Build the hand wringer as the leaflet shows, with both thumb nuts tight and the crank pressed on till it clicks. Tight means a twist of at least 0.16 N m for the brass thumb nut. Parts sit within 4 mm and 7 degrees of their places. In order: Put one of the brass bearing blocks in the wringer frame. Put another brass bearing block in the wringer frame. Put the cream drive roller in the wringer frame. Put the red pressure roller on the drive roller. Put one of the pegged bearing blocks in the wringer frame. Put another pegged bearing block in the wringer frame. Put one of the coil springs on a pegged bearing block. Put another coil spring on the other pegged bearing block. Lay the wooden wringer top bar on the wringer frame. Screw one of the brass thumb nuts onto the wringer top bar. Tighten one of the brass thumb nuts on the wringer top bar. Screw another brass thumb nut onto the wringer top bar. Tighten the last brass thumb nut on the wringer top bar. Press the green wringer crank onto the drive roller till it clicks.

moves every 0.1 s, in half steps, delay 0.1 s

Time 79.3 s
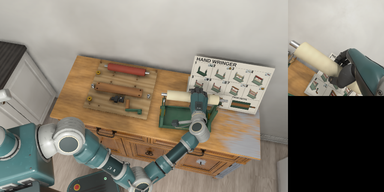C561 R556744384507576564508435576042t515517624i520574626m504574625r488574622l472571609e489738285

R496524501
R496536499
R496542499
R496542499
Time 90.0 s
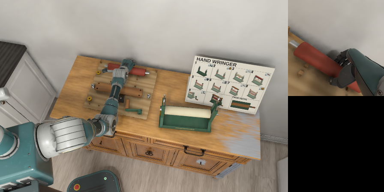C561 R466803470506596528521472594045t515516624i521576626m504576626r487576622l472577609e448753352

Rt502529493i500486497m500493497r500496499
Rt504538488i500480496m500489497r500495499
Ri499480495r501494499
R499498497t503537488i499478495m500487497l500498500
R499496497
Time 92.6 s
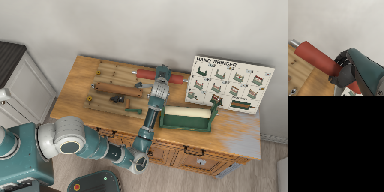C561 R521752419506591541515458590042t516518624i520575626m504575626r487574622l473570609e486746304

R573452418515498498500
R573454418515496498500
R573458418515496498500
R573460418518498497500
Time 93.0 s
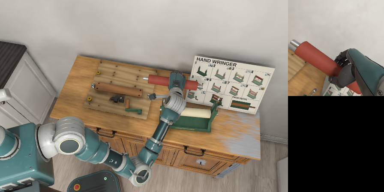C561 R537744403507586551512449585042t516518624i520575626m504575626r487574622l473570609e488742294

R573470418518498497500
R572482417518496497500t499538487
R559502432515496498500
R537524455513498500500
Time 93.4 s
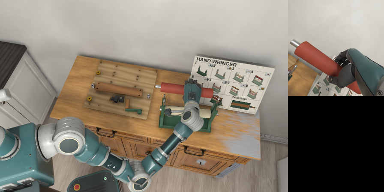C561 R552739387507579561510439578042t515518624i520575626m504575626r487574622l473570609e487742291

R515528479
R502516494503500499500
hold
hold
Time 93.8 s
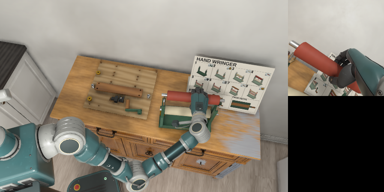C561 R556744383507576565509435575042t514518624i520574626m504574626r487574622l473570610e486743292

R496496499
hold
R496496499
R494496500
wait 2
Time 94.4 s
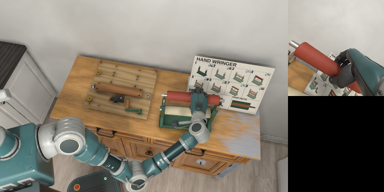C561 R555744383507576564509435576042t514518624i520574626m504574626r487574622l473570610e485744292

hold
R496496501
R497500503500498500500
R495510503
R497522501
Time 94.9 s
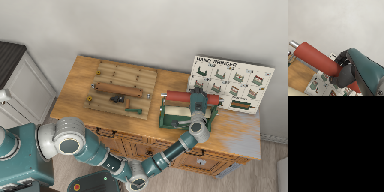C561 R555745384507576564508435576042t514518624i520574626m504574626r487574622l473570610e485744292

R496536499
R496542499
R496542499
R498536499
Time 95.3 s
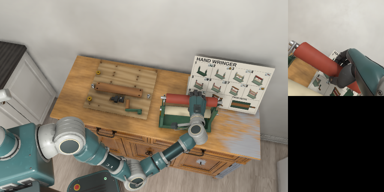C561 R555753384507576564508435576042t514518624i520574626m504574626r487574622l473570610e483746294

R496530499
R496526499
R497522497
R499520497
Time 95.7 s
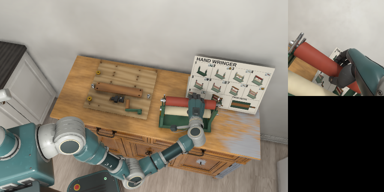C561 R555760384507576564508435576042t514518624i520574626m504574626r487574622l473570610e481748295

R496524499
R496528499t501539487i500481495m501489497l499499500
R496534499
R498534499
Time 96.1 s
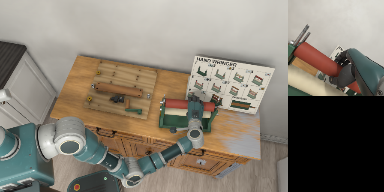C561 R555766383507576564508435576042t514518624i521574626m504575626r487574622l472570610e480749297

R498532499
R496526499
R496518499
R496512499
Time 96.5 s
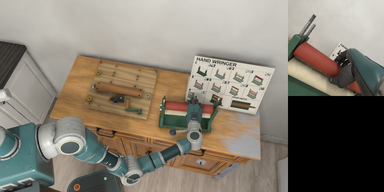C561 R555773384507576564508435576042t514518624i521574626m504574626r487574622l472570610e479750299

hold
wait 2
R496496499
hold
R498498499t500521495i500490498m500494498r500497499l500500499
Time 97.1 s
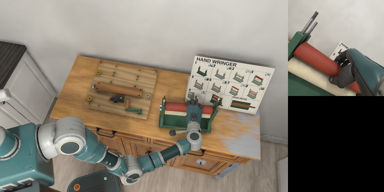C561 R555774384507576564508435576042t514518624i521574626m504575626r487574622l472570610e479750299

R498498499t499500500i500499500m500499500r500499500l499500500
Rt500499500i500501500m500501500r500501500l500501500
Rt500499500i500502500m500502500r500502500l500502500
Ri500503500m500503500r500503500l500503500
Rt500499500i500503500m500503500r500504500l500504500
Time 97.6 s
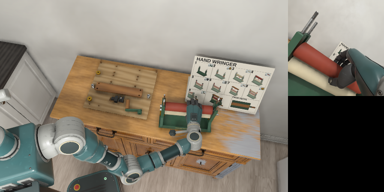C561 R555774384507576564508435576047t515514625i521576626m504576626r487576622l472572609e479750300

Rt500493500i500508500m500508500r500508500l500511500
Rl500512500
Rt500497500i500504500m500504500
Rl501504500
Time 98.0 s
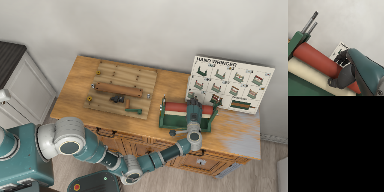C561 R555774384507576564508435576060t515508625i521583626m504584626r487583622l472584609e479750299

R495490494t500502500
R495472482
R494456471
R493448462
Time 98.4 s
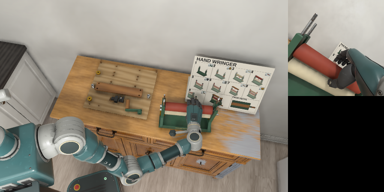C561 R555771381507576564508435576059t515510625i521584626m504584626r487584622l473587609e479749296

R492456470
R496476484
hold
hold
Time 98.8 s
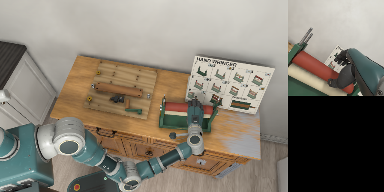C561 R554764376507576564508435576059t515510625i521584626m504584626r487584622l473586609e479749292

hold
R496498501
hold
Rt500499500i500501500m500499499
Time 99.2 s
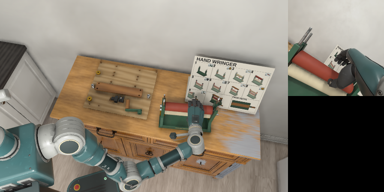C561 R554764377507576564508435576059t515510625i521584626m504584626r487584622l473586609e479749292

Rt500495501i498506501m500487494r500493498l500498500
Rt500487500i496514500m501470480r501473488l502481499
Rt500482499i495516499m502465463r502461469l505462486
Rt500484498i496515497m502475461r503466456l506456462
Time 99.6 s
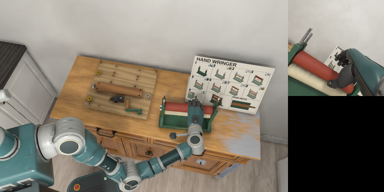C561 R554764377507576564508435576061t515501625i518594626m505560612r488564614l474573609e479749292

Rr501484459l503475454
Rm500497489r501496477
Rm500499494l500500489
Rm500501495l501500498
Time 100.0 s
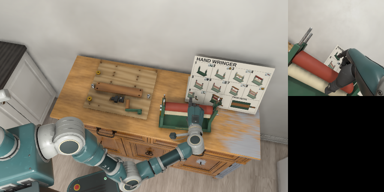C561 R554764377507576564508435576071t515489623i515606624m506543578r490540568l478539562e479749292

Rr500501499l501500498
hold
hold
Rl500500499
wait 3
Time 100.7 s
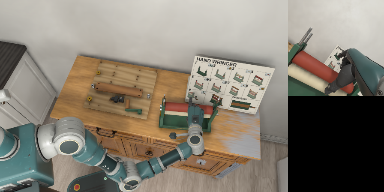C561 R554764377507576564508435576072t515488623i515606624m506544574r490540566l479539560e479749292

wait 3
R479476506495500509500t500504501i500489502
R457454512490500518500t500510501i500484502
R431436519487500523500t500511501i500484501
R416436522484500524500t500512500i500488500
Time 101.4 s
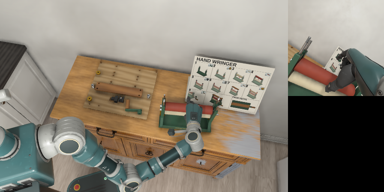C561 R547757378499580560515441579055t515497624i515590626m506544574r490540566l479539560e479747288

R404440527482498524500t500511500i500489500
R397448529481498521500t500512500i500489500
R392464530480498519500t500512500i500495500
R387476532481498515500t500505500i500499500
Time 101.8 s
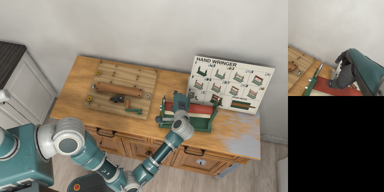C561 R527746383486586549521454586034t515512625i515578626m506544574r490540566l479539560e479743281

R385492534481498513500t501507500i501490499m500500499r500500499l500500499
R384506536482496511500t500499500i500498500m500499500l500501500
R388520537481498509500t500503500
R391532540481498507500m500500501
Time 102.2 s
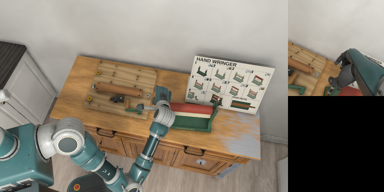C561 R505747390479590537523467592029t515515625i515575625m506543574r490540566l479539559e479743280

R395542541482498505500
R399550542482498505500l500499500
R404558541482498503500
R407564543483498501500
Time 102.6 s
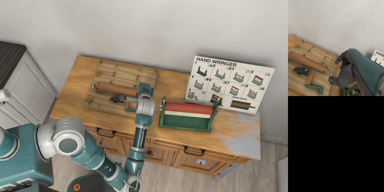C561 R484757398475594525522480595028t515517625i515576625m506543574r490540566l478539560e478747287

R413570544484498499500
R417574544484500497500e467532553
R421578545486500498500e461534553
R426580544486500498500e457532552
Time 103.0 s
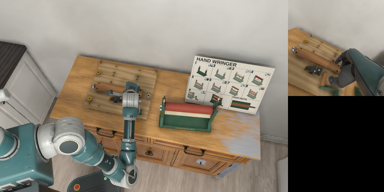C561 R468772407476596514522491597027t515517625i515576625m506543574r490540566l478539560e472753297

R433582542488500498500
R440580540490500497500
R453572530492500498500
R469556518494500498500
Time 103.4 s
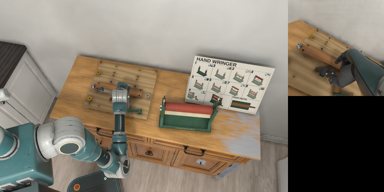C561 R456788415478597507521498598027t515517625i515576625m506543574r490540566l478539560e464758306

R486532506
hold
R499500497
hold
